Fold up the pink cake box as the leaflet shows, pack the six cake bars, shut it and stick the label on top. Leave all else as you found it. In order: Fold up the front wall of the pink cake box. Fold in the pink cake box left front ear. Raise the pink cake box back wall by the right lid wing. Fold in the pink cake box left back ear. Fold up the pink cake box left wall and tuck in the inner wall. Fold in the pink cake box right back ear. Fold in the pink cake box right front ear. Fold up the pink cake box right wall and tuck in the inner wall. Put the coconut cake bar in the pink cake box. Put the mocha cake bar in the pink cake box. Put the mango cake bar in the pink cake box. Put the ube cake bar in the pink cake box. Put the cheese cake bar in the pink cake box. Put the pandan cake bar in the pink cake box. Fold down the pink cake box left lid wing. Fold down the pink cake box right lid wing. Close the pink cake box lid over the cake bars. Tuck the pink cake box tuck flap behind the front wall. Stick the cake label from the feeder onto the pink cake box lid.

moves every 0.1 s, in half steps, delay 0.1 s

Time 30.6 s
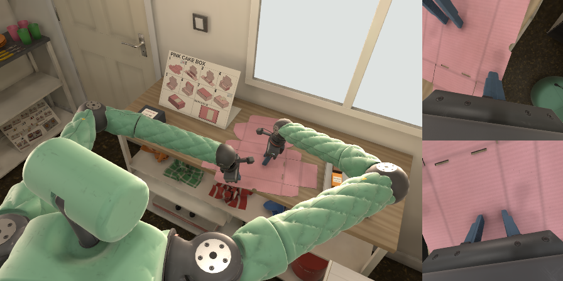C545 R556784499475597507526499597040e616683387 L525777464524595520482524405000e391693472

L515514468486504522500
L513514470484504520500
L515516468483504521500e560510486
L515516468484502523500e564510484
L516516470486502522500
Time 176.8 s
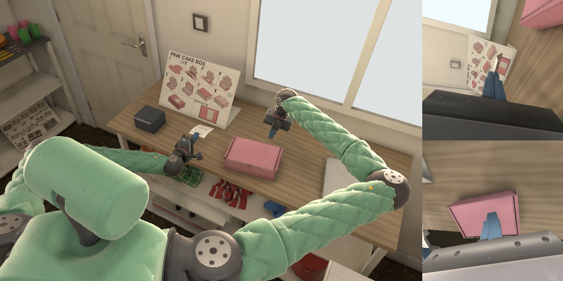C545 R560751505484599505592517465000e617687383 L485751508541509591496600492000e338729459

L607500451498496501500e621530516
L605502452497496499500e619528510
L609504451496496501500e628528504
L604504455e623524497
L603502456498496501500e620522492
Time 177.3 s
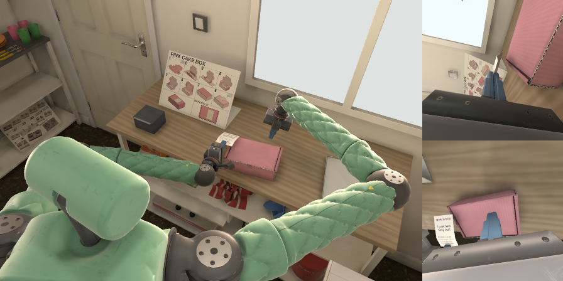C545 R560751505484599505592517465000e617687384 L515753496538512592495599489000e369736462

L599504458498496501500e619520488
L601506457498496501500e620520482
L600508460498496501500e619518476
L591508464497498499500e605514474
L551502478
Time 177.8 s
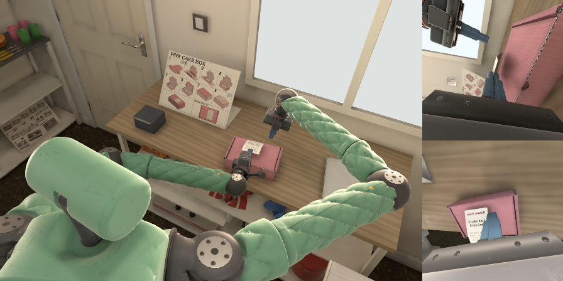C545 R560751505484599505592517465000e617687384 L543756486535514593495599487000e398740457

L512498492498500501500
hold
hold
hold
R486510497498500494500 L502508499
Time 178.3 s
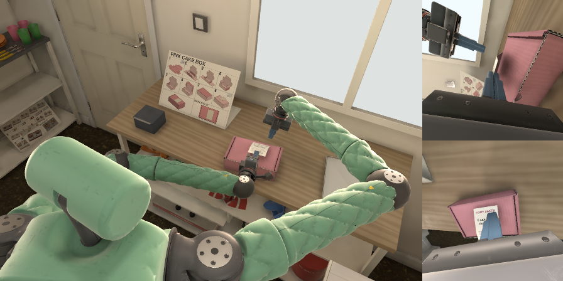C545 R560751505485599505592516465000e617687384 L543756486535515593495599486000e400740457

R473524496497500488500 L502518499
R466532499494500484500 L497526495
R468530499494500484500 L492526491
R467528498494500484500 L492518491
R469526497496500486500
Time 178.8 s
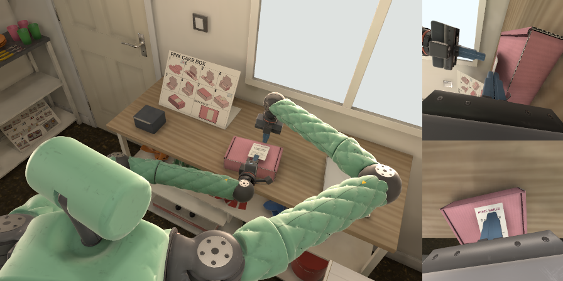C545 R553759505497600501594504465000e613689391 L543762485535515593495599486000e400744455

R479526497496500491500
R494528499e487510521
R499528498
R499526498 L499496498502500499514
R499514498 L499496498502500499511
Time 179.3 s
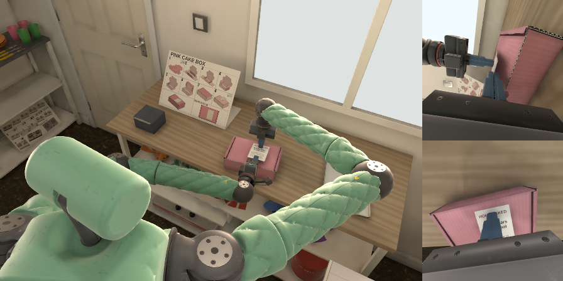C545 R550768505501600499594499465000e611691395 L543762485535514593495599487000e400744455

R499504498
hold
L497498495
L488494474
L480490448498500501497e498508497
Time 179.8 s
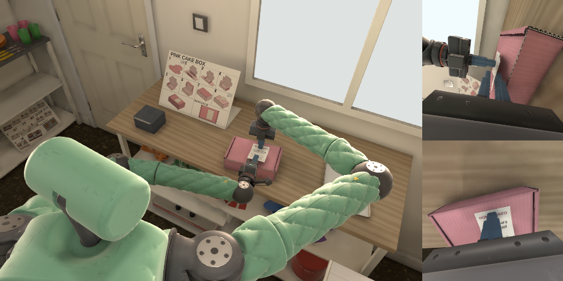C545 R550768505501600499594499465000e611691395 L542762481535514593495599487006e400745455

L475490437491500504500e496508498
L476494439481500508500e497512495
L481520457475500509500e498520489
L490546478473500511494e500524486
L499554503471498510500e504522485
